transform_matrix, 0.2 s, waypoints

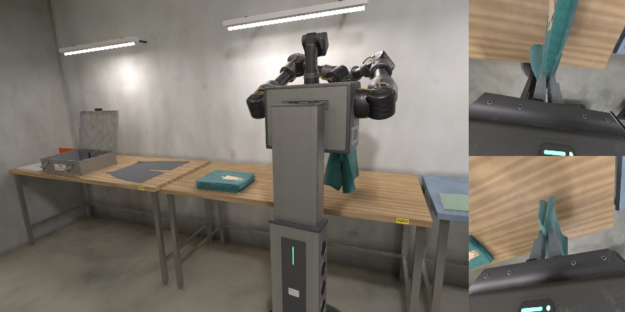R 603 -47 395, 0 0 -100, -3 -100 0, 8. L 386 -43 395, 0 0 -100, -3 -100 0, 6. Base. Camera -1199 -413 646, 82 53 -23, 54 -84 -6
right matrix: 1.000 -0.030 0.001 0.603 -0.030 -1.000 -0.001 -0.047 0.001 0.000 -1.000 0.395; gripper: 0.008
left matrix: 1.000 -0.029 -0.002 0.386 -0.029 -1.000 -0.001 -0.043 -0.002 0.001 -1.000 0.395; gripper: 0.006
base: 0.000 0.000 0.000

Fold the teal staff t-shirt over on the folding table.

right matrix: 1.000 -0.030 0.002 0.604 -0.030 -1.000 0.001 -0.047 0.002 -0.001 -1.000 0.415; gripper: 0.004
left matrix: 1.000 -0.029 -0.003 0.386 -0.029 -1.000 -0.001 -0.043 -0.003 0.001 -1.000 0.415; gripper: 0.007
